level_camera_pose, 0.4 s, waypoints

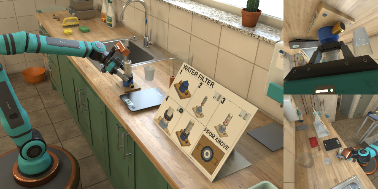R -71 708 1418, 78 57 -26, 31 1 95, 58. Base. Camera 771, 0 50 87, 100 0 0
R482677605578557474531501595058 B500500500

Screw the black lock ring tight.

R482677604566557452559500581048
